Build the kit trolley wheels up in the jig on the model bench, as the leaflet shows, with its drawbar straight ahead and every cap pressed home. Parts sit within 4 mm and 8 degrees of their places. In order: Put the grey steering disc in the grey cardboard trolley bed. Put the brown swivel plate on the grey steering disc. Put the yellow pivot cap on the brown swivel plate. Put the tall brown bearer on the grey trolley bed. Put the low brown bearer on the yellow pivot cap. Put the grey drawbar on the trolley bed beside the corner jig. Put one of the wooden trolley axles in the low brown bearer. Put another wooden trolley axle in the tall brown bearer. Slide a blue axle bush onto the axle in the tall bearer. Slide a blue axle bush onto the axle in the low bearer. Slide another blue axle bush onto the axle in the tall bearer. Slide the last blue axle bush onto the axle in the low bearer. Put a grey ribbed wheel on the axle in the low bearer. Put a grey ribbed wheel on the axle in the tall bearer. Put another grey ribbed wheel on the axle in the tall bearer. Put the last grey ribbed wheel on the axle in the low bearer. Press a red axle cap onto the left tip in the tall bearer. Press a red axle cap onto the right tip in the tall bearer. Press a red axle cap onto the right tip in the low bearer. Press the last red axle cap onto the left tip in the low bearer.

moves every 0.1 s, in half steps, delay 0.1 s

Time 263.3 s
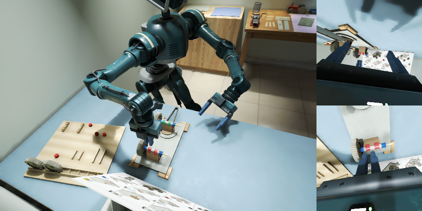C544 R478652350500600500591500459010e425610401 L542660382432562461550500413100e584624478

R506530498
R502528499500500500503
R500522500500500500503
R498514501500500500494
R500506500
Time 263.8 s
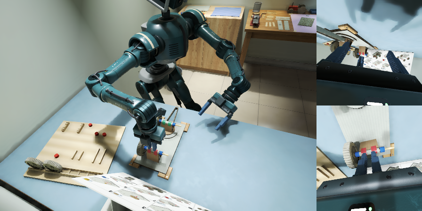C544 R479659350500600500591500459008e425611401 L542660382432562461550500413100e584624478

hold
hold
hold
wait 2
R500504500
R500508500
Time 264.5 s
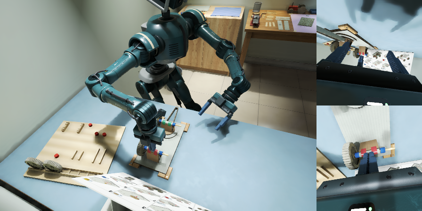C544 R479660350500600500591500459003e425611401 L542660382432562461550500413100e584624478

R498514501
R500514500
R500518500
R500520500
hold
hold
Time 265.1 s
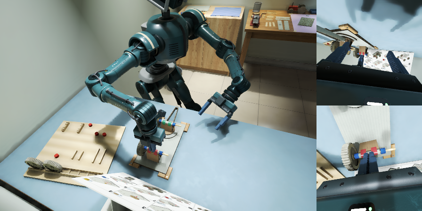C544 R479661350500600499591499459003e425611402 L542660382432562461550500413100e584624478

hold
R500522500
hold
R500520500
hold
hold
R500522500
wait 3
R500504500502500499505
R500484500502500499507
R500452500
